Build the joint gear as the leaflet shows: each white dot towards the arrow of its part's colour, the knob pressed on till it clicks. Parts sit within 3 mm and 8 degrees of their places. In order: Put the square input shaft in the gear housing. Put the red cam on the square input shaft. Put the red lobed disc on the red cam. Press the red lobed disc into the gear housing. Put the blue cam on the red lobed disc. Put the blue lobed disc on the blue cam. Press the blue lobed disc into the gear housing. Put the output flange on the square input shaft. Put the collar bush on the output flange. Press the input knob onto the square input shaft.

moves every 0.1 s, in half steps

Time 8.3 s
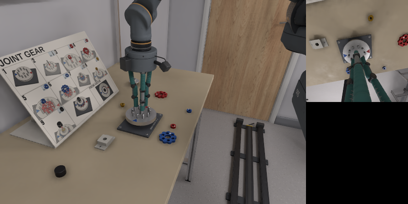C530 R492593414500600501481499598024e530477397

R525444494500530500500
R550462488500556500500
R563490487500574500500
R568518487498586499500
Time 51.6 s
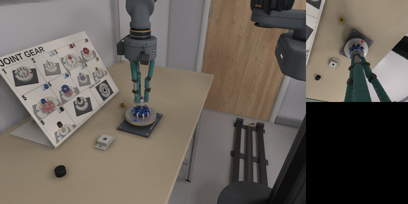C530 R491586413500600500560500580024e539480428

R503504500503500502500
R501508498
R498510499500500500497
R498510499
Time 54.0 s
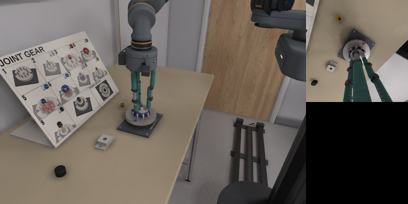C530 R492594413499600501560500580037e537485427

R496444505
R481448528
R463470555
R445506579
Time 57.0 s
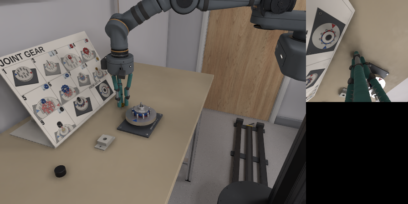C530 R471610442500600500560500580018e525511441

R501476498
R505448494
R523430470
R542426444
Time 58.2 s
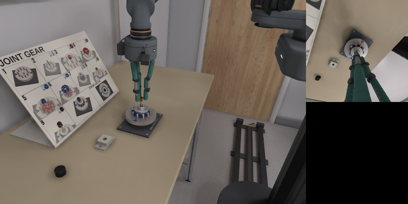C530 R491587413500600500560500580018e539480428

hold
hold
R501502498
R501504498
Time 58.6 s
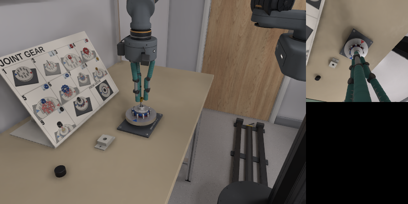C530 R491587413500600500560500580018e539481428

R501506498
hold
R500504500
R500506500
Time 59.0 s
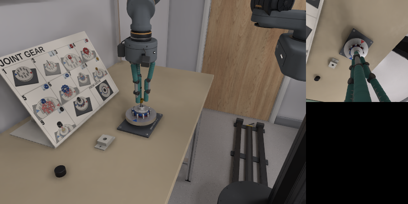C530 R492588413500600500560500580018e539481428

R500508500
R500508500
R500510500
R500512500
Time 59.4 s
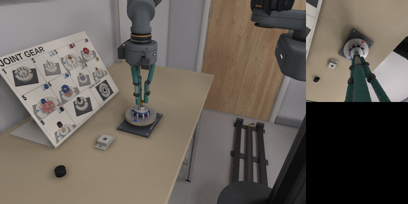C530 R492590413500600500560500580018e538482427

R500510500
R500506500
R500504500
R500504500
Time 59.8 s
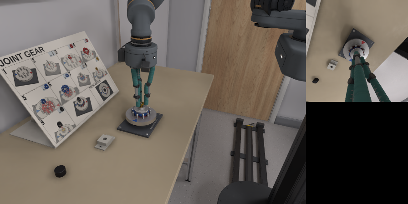C530 R492592413500600500560500580018e538483427

R500504500
R500506500
R500506500
R500506500
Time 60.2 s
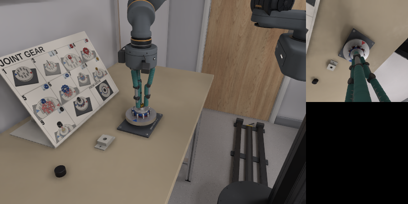C530 R492593413500600500560500580018e538484427

R500504500500500500512
hold
hold
hold
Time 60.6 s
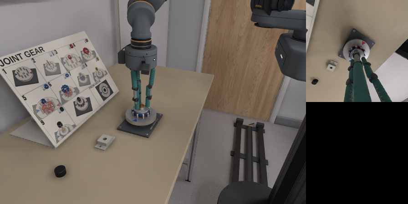C530 R492593413500600500560500580031e537484427

hold
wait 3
R500478500500500500521
R500456500
R500450500
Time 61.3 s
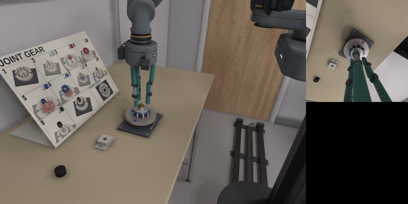C530 R491588413499600500560500580036e539481427

R502456501
R500474500
hold
hold
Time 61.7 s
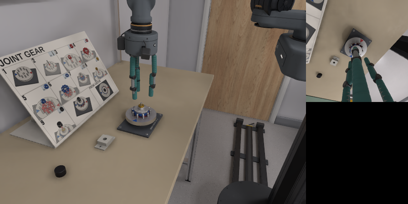C530 R492582413499600500560500580052e540478428

hold
B500501500
B500506500
B500516500
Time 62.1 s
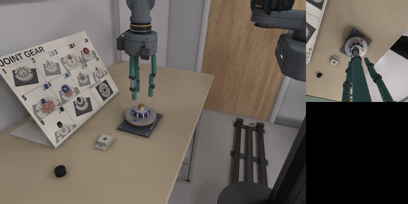C530 R491582412499600500560500580052e540478427

B500528500
R498502493501500498500 B500539501
B500548501
B500556501
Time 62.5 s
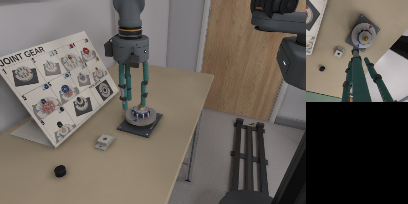C530 R484582394500600500560500580052e534478412

B500560501
B500563501
B500564501
B500563501
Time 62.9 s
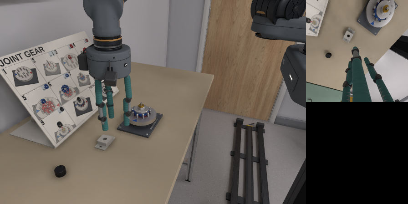C530 R474583368500600500560500580052e523478386

B500559501
B500554500
B500547500
B500537501
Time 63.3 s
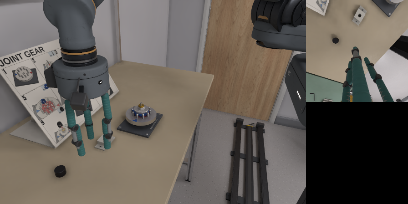C530 R465583346500600501560499580052e514478363

B500527501
R502498504 B500516500
hold
hold
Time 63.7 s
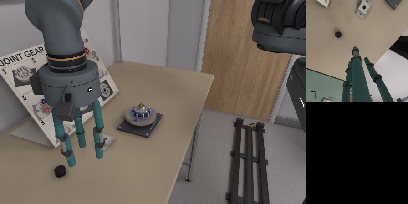C530 R463582340500600501560499580052e511478355

R483506515 B500500500
R460516525
R436528534
R423538544
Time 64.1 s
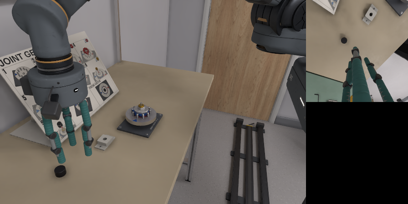C530 R453587347501600500560499580052e505484357

R428550548499500502500
R438560541
R462558523
R482546507
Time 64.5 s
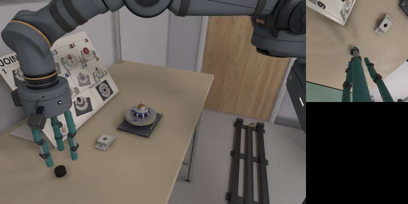C530 R442599354501600499560500580052e497502359

R494524501
hold
R499500502
hold
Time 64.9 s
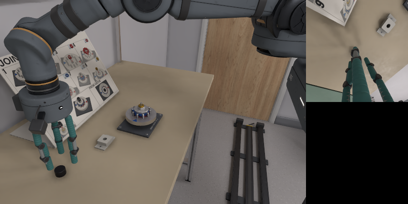C530 R442601354500600500560500580052e496505359

R497504498
R489518494
R483534492
R486542495
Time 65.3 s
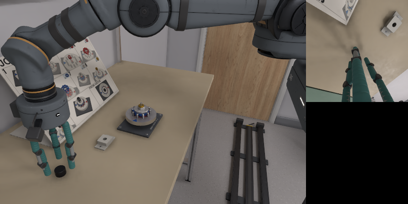C530 R440606353500600500560500580052e495511357

R494542498
R498524499
R500508500
hold
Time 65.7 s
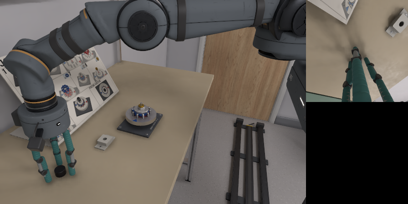C530 R439610353500600500560500580052e495517356

R498500499502500501473
hold
hold
hold
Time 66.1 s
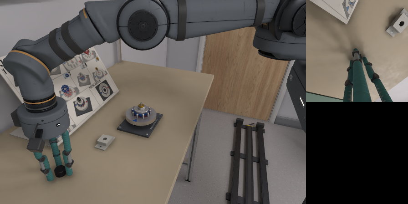C530 R439610352500600501560500580034e495516356

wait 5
R500500500500500500506
hold
hold
hold
hold
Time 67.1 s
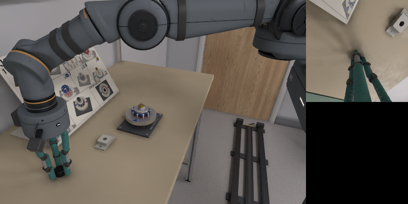C530 R439610352500600501560500580028e495516356

R502474504
R507448511
R530438536
R557444564498500499500
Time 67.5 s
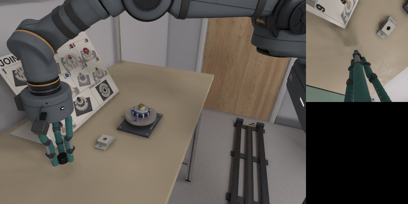C530 R443600358499600501560500580028e496504360

R573456585
R580468590e550426576
R580474590
R578474588
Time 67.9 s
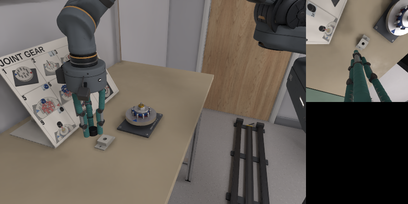C530 R460593377498600500560501580028e507486376

R579474591
R579476591
R579476591
R577476590
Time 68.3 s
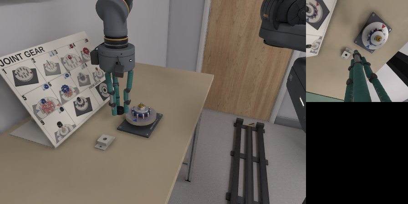C530 R477587397499600500560501580028e520474391

R575478589
R570484582
R552504560
R530522533
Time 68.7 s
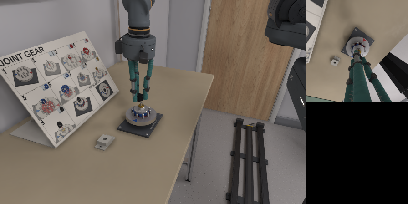C530 R491586413499600499559501580028e530469402

R512520514
hold
hold
R500500500
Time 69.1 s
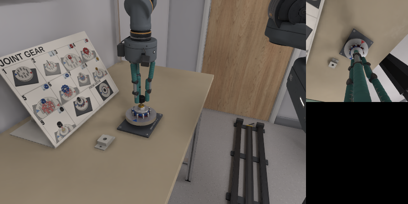C530 R491588414500600500560500580028e530470404

hold
hold
R501504498
R503506500
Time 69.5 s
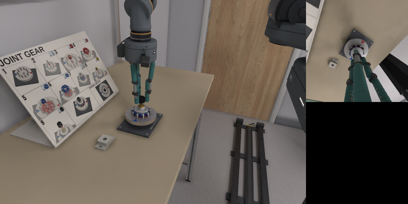C530 R492588413500600500559500580028e530470404

R503506500
R501506498
R500506500
R500504500
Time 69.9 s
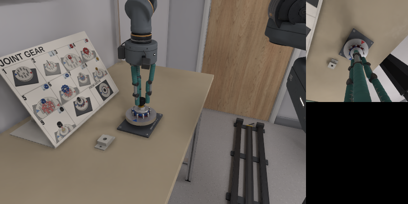C530 R492590413500600500559500580028e529471404

R500504500
R500506500
R500506500
R497504500
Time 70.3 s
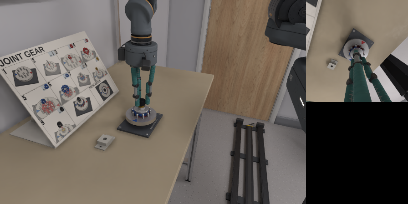C530 R492591413500600500559500580028e529472404

R500502500
R500502500
hold
hold
R500502500500500500490
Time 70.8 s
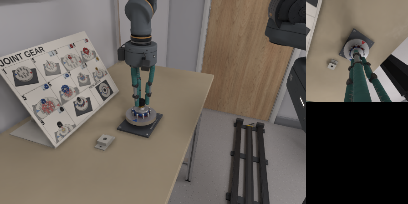C530 R492591413500600500559500580028e529472404

hold
hold
hold
hold
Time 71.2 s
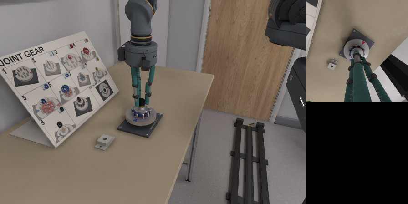C530 R492591413500600500559500580027e529472404

hold
hold
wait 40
R500504500
R500508500
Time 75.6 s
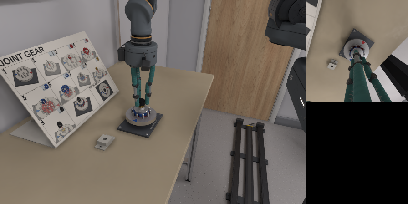C530 R492591413500600500559500580027e529472404

R500510500
R500512500
R500516500
R500518500
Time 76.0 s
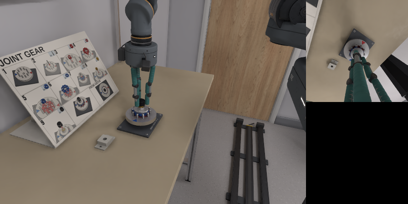C530 R492591413499600500560500580027e528472404

R502520501
R502522501
hold
R500520500
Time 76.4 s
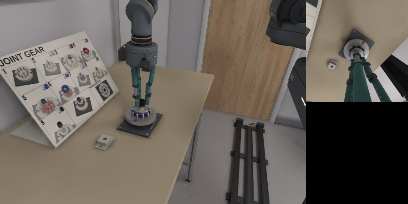C530 R492591413499600500560501580027e528472404

R500516500
R500510500
R500506500
R501504498
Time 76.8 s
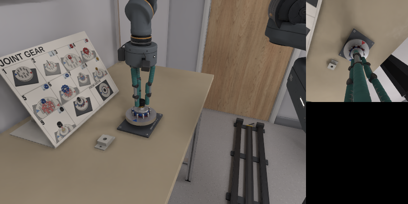C530 R492591413500600500559500580027e528472404

R501502498
hold
hold
R500502500498500499517
hold
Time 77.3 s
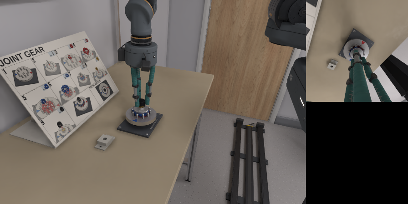C530 R492591413500600500560500580030e529472404

hold
hold
hold
hold
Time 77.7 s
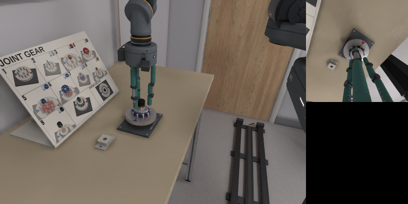C530 R492591413500600499559500580044e528472404

R500488500500500500526
R500464500
R500446503513500500500
R502442507536500500500e519460446
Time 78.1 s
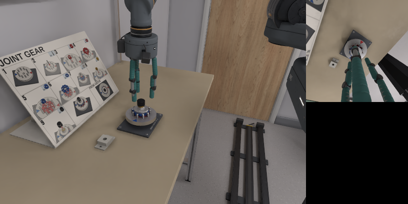C530 R492583414500600507560495580062e531467402

R503446510551500499500e512468429
R502452514556500500500
R498458522557500501500
R498458526558500500500
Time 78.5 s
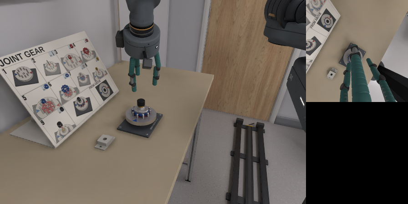C530 R492572418499589546560464571070e533462387

R496456528556500500500
R496456525547500501500
R498468519534500501500
R499484512
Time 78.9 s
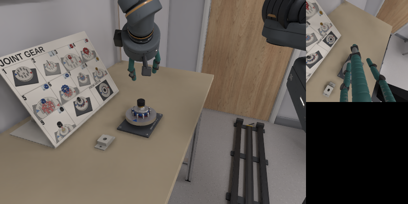C530 R491564423498572570561446558070e530465378

R500496503506500499500
R500500500
hold
hold
